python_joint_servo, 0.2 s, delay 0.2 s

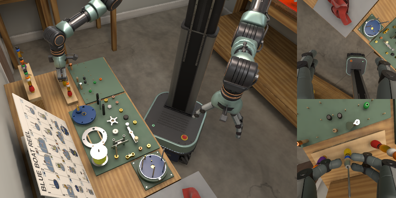R joints 26 29 51 26 -81 -55, 512 -504 72, 0 0 -100, 81 59 0, 17, tips 0 -18 129, 12 17 131, -12 16 130. L joints 55 0 57 0 -111 90, 657 237 311, 0 0 -100, 0 -100 0, 126, tips 0 75 145, 12 -74 147, -12 -74 147. Torso joints 880. Base. Camera 1242 185 1007, -63 -21 -75, -39 92 7
right.servo_j([0.457, 0.510, 0.886, 0.458, -1.413, -0.953])
right.gripper.move(0.017)
right.move_thumb(0.000, -0.018, 0.129)
right.move_index(0.012, 0.017, 0.131)
right.move_middle(-0.012, 0.016, 0.130)
left.servo_j([0.951, -0.001, 0.995, -0.002, -1.946, 1.570])
left.gripper.move(0.126)
left.move_thumb(0.000, 0.075, 0.145)
left.move_index(0.012, -0.074, 0.147)
left.move_middle(-0.012, -0.074, 0.147)
torso.move(0.880)
base.move(0.000, 0.000, 0.000)

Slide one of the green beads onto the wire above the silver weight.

right.servo_j([0.349, 0.532, 1.110, 0.497, -1.514, -0.906])
right.gripper.move(0.018)
right.move_thumb(0.000, -0.018, 0.130)
right.move_index(0.012, 0.017, 0.130)
right.move_middle(-0.012, 0.017, 0.131)
left.servo_j([0.949, -0.001, 1.000, -0.002, -1.948, 1.570])
